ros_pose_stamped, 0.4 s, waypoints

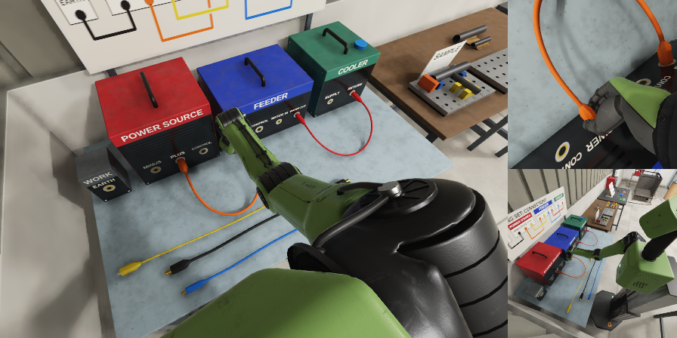R 616 -314 74, 36 -69 -63, 5 69 -73, 20, tips 17 30 124, 24 65 125, 8 65 125, -10 43 56. Base. Head -33 58. Camera 106 -38 800, 44 -29 -85, -55 -84 0
pose: {position: {x: 0.6164, y: -0.3136, z: 0.0745}, orientation: {x: -0.049, y: 0.900, z: -0.393, w: 0.181}}
gripper: {position: 0.0196}
thumb: {thumb_x: 0.0171, thumb_y: 0.0302, thumb_z: 0.1242}
index: {index_x: 0.0243, index_y: 0.0651, index_z: 0.1249}
middle: {middle_x: 0.0080, middle_y: 0.0645, middle_z: 0.1247}
ring: {ring_x: -0.0101, ring_y: 0.0427, ring_z: 0.0557}
base: {forward: 0.0000, left: 0.0000, turn_left: 0.000}
head: {pan: -0.577, tilt: 1.013}

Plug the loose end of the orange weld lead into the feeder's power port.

pose: {position: {x: 0.6151, y: -0.3136, z: 0.0763}, orientation: {x: -0.049, y: 0.900, z: -0.393, w: 0.181}}
gripper: {position: 0.0050}
thumb: {thumb_x: 0.0191, thumb_y: 0.0668, thumb_z: 0.1073}
index: {index_x: 0.0214, index_y: 0.0480, index_z: 0.1189}
middle: {middle_x: 0.0055, middle_y: 0.0461, middle_z: 0.1170}
ring: {ring_x: -0.0101, ring_y: 0.0428, ring_z: 0.0556}
base: {forward: 0.0002, left: 0.0000, turn_left: 0.001}
